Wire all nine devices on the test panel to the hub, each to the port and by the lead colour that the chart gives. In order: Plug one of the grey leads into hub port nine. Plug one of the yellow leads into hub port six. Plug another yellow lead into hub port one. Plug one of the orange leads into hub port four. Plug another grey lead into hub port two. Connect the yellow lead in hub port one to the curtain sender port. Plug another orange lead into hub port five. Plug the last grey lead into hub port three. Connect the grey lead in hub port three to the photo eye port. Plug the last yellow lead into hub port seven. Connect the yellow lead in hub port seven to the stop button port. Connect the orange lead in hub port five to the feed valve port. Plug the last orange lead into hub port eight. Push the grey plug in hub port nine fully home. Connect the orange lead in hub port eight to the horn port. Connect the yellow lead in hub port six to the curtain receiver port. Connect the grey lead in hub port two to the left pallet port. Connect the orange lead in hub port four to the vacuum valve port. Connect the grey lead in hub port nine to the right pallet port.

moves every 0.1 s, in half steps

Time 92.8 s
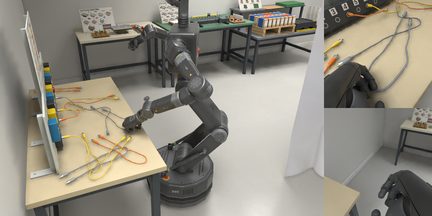C529 R436664772452583472451500587012t517528606i517566608m506544574r490540566l479539560e529654809 L453724591502593537600500494012t517472606i517432607m507457573r490459563l479461559e541641550

L500498500t500503500r500500502
L500486500i500501500r500500502e514502505
L498468501t500501500e525506511
L497448502t500498500e536514518
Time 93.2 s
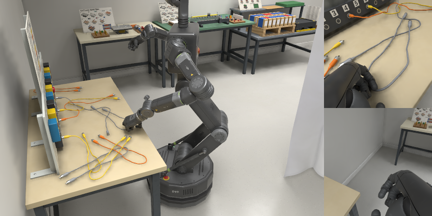C529 R436664772452583472451500587012t517528606i517566608m506544574r490540566l479539560e529654809 L453721590502593537600500494014t517474606i518434607m507456574r490459566l479461559e543642551

L498440501e538516522
L498446501e534522522
L498458501e524522520
L498476501e514516512
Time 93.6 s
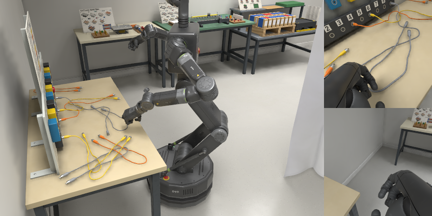C529 R436664773452583472451500587012t517528606i517566608m506544574r490540566l479539560e529654809 L453710591502593537600500494012t517472606i518434607m507456574r490459566l479461559e550646555

hold
hold
hold
hold
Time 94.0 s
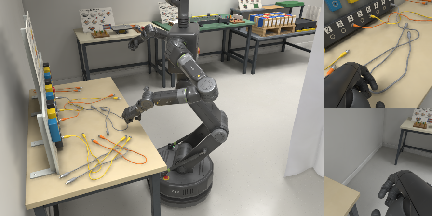C529 R436664772452583472451500587012t517528606i517566608m506544574r490540566l479539560e529654809 L453709591502593537600500494012t517472606i518434607m507456574r490459566l479461559e551647556

hold
L498500504
hold
hold
hold
